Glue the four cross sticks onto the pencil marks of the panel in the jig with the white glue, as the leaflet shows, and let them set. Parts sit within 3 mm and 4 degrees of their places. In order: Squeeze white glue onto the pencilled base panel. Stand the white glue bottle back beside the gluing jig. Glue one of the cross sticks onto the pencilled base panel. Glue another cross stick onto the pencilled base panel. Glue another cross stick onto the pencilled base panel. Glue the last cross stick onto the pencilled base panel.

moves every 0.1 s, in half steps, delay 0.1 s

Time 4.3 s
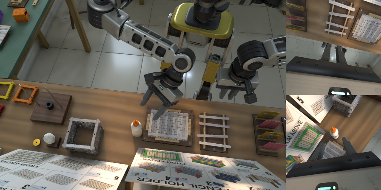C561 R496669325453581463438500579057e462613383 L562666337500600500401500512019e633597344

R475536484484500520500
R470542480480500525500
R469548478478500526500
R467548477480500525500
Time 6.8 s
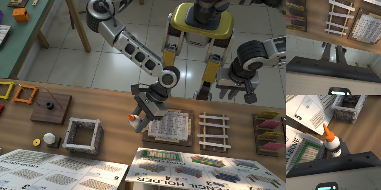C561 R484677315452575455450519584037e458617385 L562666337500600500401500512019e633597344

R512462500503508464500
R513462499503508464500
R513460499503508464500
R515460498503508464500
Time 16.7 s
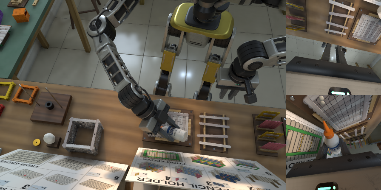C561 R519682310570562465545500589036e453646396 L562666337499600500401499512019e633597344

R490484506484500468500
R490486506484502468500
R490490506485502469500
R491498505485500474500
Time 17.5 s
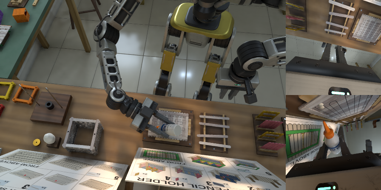C561 R515680311586526456546500589036e455662406 L562666337500600500401500512019e633597344

hold
hold
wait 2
R503508501
R505516502
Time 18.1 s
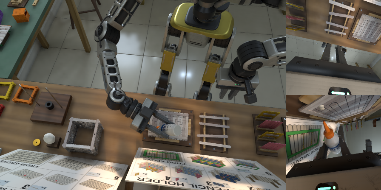C561 R515680311586525456546500589036e455662406 L562666337500600500401500512019e633597344

R512520500
R517518497
R523512496
R528504496
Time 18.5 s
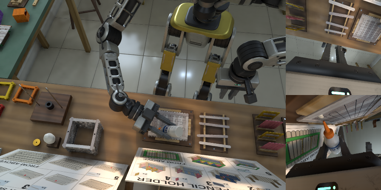C561 R518685311586525456546500589036e458664406 L562666337500600500401500512019e633597344

R530500497
R530500497
R530500497
R530500497
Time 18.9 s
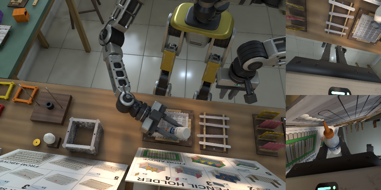C561 R525685310586526456546500589036e460664404 L562666337500600500401500512019e633597344

R530500497
R530500497
R530500497
R530500497
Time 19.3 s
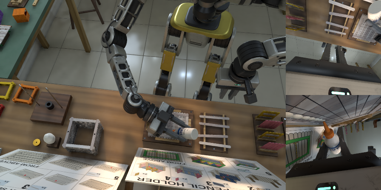C561 R532685309586526456546500589036e463665402 L562666337500600500401500512019e633597344

R529500495
R528498496
R523488496
R512480500
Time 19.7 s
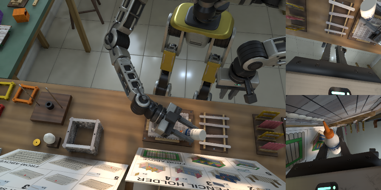C561 R538685308586526456546500589036e465665400 L562666337500600500401500512019e633597344

R488480507
R460488515
R433494524
R418502530
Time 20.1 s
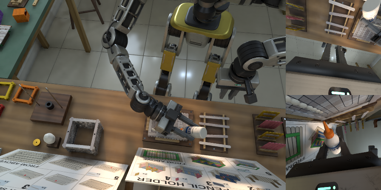C561 R533681311586526456546500589036e459664404 L562666337500600500401500512019e633597344

R428506527
R451510518
R482514508
R507518501
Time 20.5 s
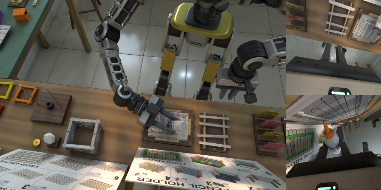C561 R519683316586525456546500589036e454664410 L562666337500600500401500512019e633597344

R523510496
R529502495
R532500496
R530500497
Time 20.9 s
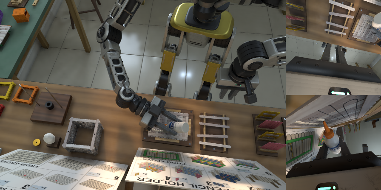C561 R524685315586525456546500589036e457665408 L562666337500600500401500512019e633597344

R530500497
R530500497
R530500497
R530500497
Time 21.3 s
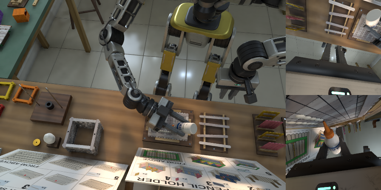C561 R531685314586526456546500589036e460666406 L562666337500600500401500512019e633597344

R530500497
R530500497
R530500497
R528498496e508494486
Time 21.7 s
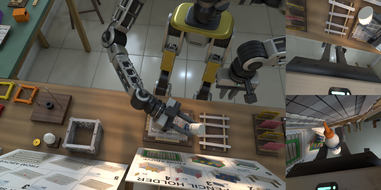C561 R538685313586526456546500589036e463666404 L562666337500600500401500512019e633597344

R523488496
R513480499
R494482506
R469488510
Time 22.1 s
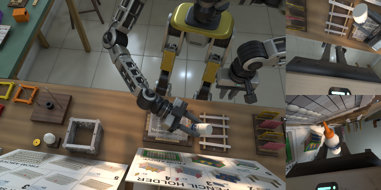C561 R542682313586526456546500589036e462664402 L562666337500600500401500512019e633597344

R444492520
R428496527
R420498529
R422500528
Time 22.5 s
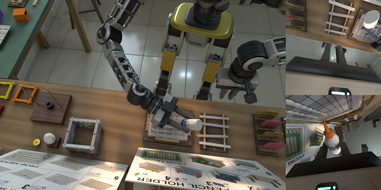C561 R529681318586526456546500589036e453663410 L562666337500600500401500512019e633597344

R439504522
R460506515
R481504506
hold
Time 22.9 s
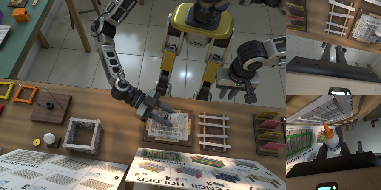C561 R517682322586525456546500589036e449663416 L562666337500600500401500512019e633597344

hold
hold
R509512500
R518520499
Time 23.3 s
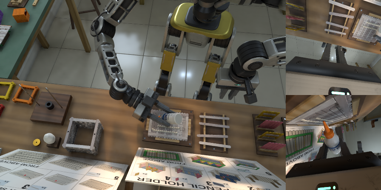C561 R517683322586526456546500589036e450664415 L562666337500600500401500512019e633597344

R526516497
R529504495
R529500495
R530500497
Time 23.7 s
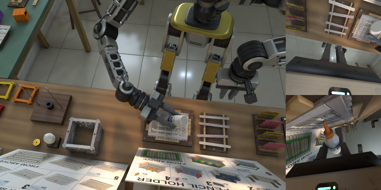C561 R524685321586526456546500589036e453665413 L562666337500600500401500512019e633597344

R530500497
R530500497
R530498497
R530498497
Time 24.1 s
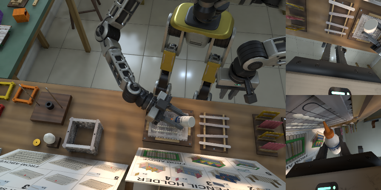C561 R530685320586526456546500589036e455666411 L562666337500600500401500512019e633597344

R529500495
R529500495
R530500497
R529498498
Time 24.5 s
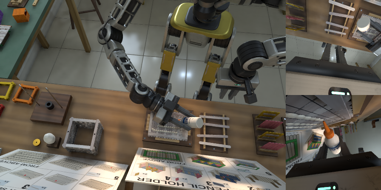C561 R537685319586526456546500589036e458666408 L562666337500600500401500512019e633597344

R524488498
R511480499
R488482507
R460488515
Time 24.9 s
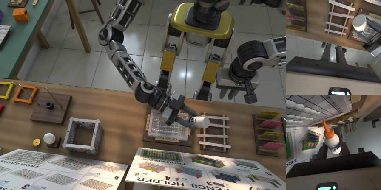C561 R539682320586526456546500589036e457665407 L562666337500600500401500512019e633597344

R433494524
R418502530
R428506527
R451508518
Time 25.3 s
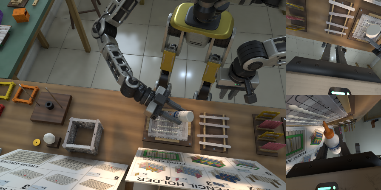C561 R523682325586526456546500589036e449664417 L562666337500600500401500512019e633597344

R482514508
R507518501
R523512496
R529504495
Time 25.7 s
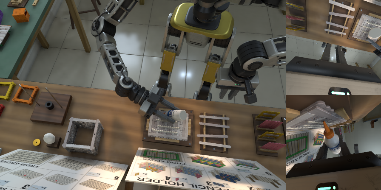C561 R523685326586525456546500589036e450665418 L562666337500600500401500512019e633597344

R530500497
R530500497
R532500496
R532500496
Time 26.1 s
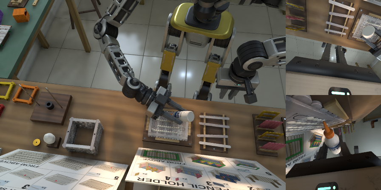C561 R530685325586526456546500589036e453666415 L562666337500600500401500512019e633597344

R530500497
R530498497
R530500497
R529498495
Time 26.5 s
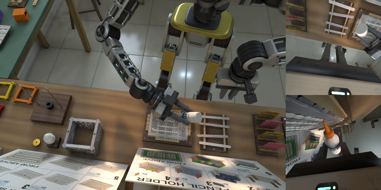C561 R537685324586525456546500589036e455666412 L562666337500600500401500512019e633597344

R528500496
R529498498
R524488498
R515480498e496484484
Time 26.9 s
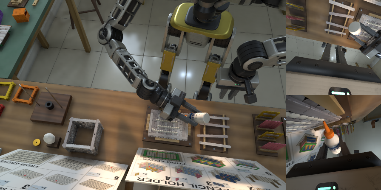C561 R543684324586525456546500589036e457666409 L562666337500600500401500512019e633597344

R506486499
hold
hold
R498486501499498507500
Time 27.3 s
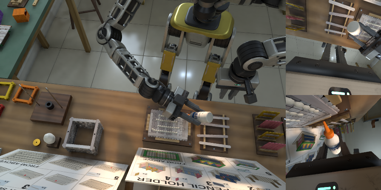C561 R544682324586526456546500589036e456664408 L562666337500600500401500512019e633597344

R496472500498496517500
R494460501499494526500
R492454502497492531500
R487454501496492534500
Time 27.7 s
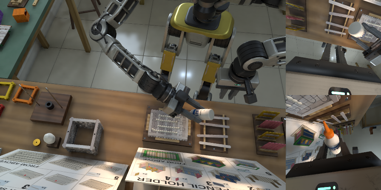C561 R542674324582540459541510591036e451651401 L562666337500600500401500512019e633597344

R484456500497492536500
R481458499497492536500
R479458500497492536500
R477462499497492536500
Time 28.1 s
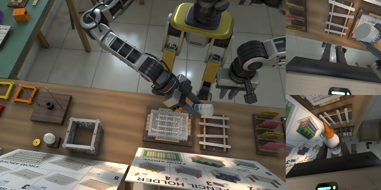C561 R538665324570560462531522593036e449635395 L562666337500600500401500512019e633597344

R473462497496492534500
R469464497496492534500
R464466497497492536500
R459468496497492536500
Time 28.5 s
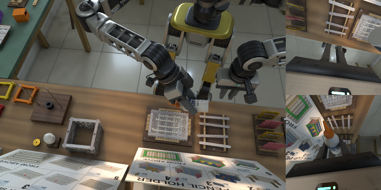C561 R531657323554576464518531593036e449623392 L562666337500600500401500512019e633597344

R456472495497492536500
R451476495497492536500
R449482494496492534500
R447488495496492534500
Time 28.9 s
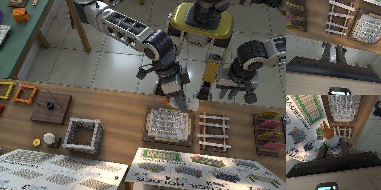C561 R521652322534587465503536593036e451613391 L562666337500600500401500512019e633597344

R444492494497492536500
R443498493497492536500
R443504493497492536500
R446510494495492537500
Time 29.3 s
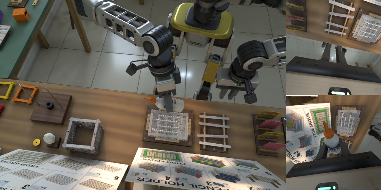C561 R508651321512593465487537592036e451608391 L562666337500600500401500512019e633597344

R448514493494492535500
R449522494496492534500
R450526493497492536500
R456530495497492536500
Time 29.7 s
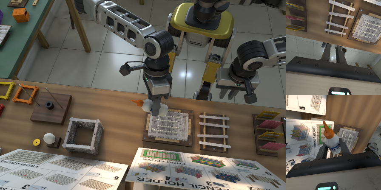C561 R497656319489592462472534590036e452606391 L562666337500600500401500512019e633597344

R460532495497492536500
R461536496497492536500
R466538496496492534500e513496490
R470540496496492534500e519502485
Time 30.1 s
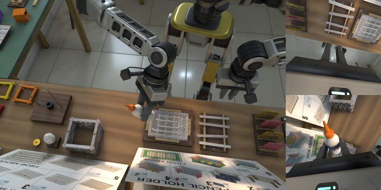C561 R488664318467585458458526587036e454605389 L562666337500600500401500512019e633597344

R475538496494492535500
R477542497494492535500
R478542498497492536500
R482542496497494536500
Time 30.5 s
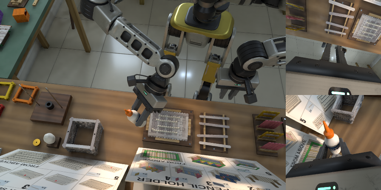C561 R483673318448572453447516583036e459608385 L562666337500600500401500512019e633597344

R485544497496494534500
R488550500496492534500
R490552499496492530500
R495546498498494522500
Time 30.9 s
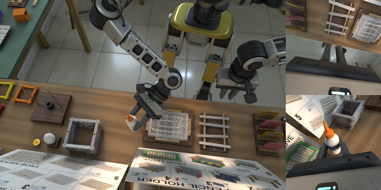C561 R480684317435555448440504580036e466615380 L562666337500600500401500512019e633597344

R497538499498498513500
R500530500498500505500
R500520500501500502500
R500510500
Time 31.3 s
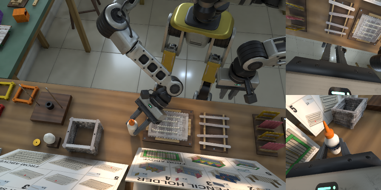C561 R480691317432551447439500579036e469620379 L562666337500600500401500512019e633597344

hold
R501500502
hold
R498502501500500500521
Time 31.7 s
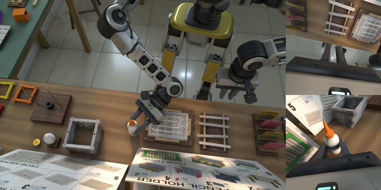C561 R480691317432551447439500579036e470620379 L562666337500600500401500512019e633597344

hold
hold
R500500500
hold
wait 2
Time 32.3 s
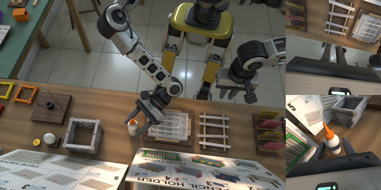C561 R480691317432551447439500579057e470620379 L562666337500600500401500512019e633597344

R500500500
R501498502 L499500498500498500500
R509482509 L499504494500492500500
R519462514 L496508489500484500500
R531442522505500493500 L495512482500476500500
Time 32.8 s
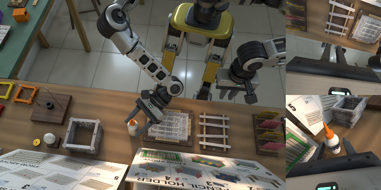C561 R481688318432551447439500579057e469618379 L562667336500600500400500508019e632597344

R537428530511500487500 L492514477500470500500
R538422536515500482500 L491514475500466500500
R528424537520500478500 L493516474500464500500
R491434537521498477500 L493516474500464500500
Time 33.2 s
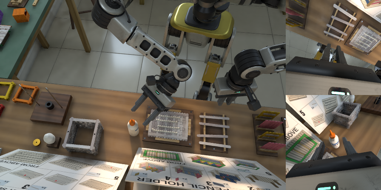C561 R489673325438563452439500579057e464606382 L560670331500600500401500484019e629599342

R454446537521494479500 L493516474498464501500
R427460534518492483500 L491516475498464501500
R415470529516492487500 L491516475500466500500e483502494
R409476526516492487500 L492516473500466500500e481498495
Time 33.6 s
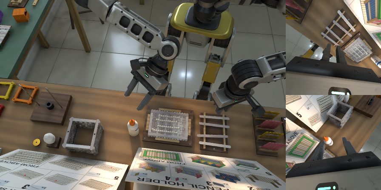C561 R478662333451577459435498576057e447599398 L558673326499600500409499458019e626600341

R409476526514492488500 L493516474500464500500
R410476527514494488500 L493514474500464500500
R412478526514494488500 L493514474500466500500
R420478524513492490500 L493516474500466500500
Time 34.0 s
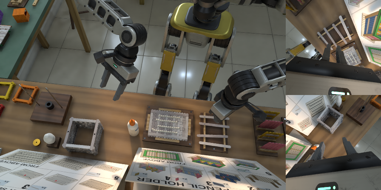C561 R458657339461585466430497572057e435599416 L557677320500600500424500435019e622601340

R430482523511494491500 L493516474498464501500
R449486515508496493500 L493516474498464501500
R466490510507496496500 L491518475500466500500
R484496504503498498500 L493516474500466500500
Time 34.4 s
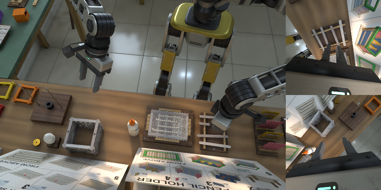C561 R445653343468590470427497568057e431601424 L555680314500600500444500417019e619604338

L493516474500464500500
R500500500 L491516475500464500500
L493516474500466500500
L494518476500470500500
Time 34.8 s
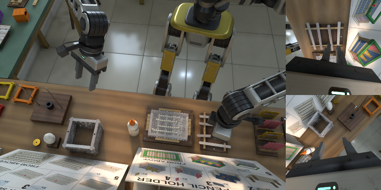C561 R444653343469590471426496568057e431601425 L553684309500600500469500405019e615606337

L494520481498474501500
L496526489498484501500
L498530497500492500500
L499518498
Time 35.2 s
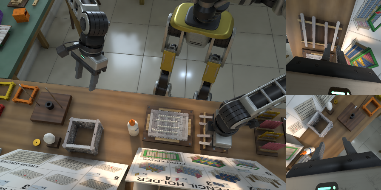C561 R444653343469590471426496568057e431601425 L552689305500600500484500401019e612610336

L500506500
hold
hold
hold
L508512498e500498500
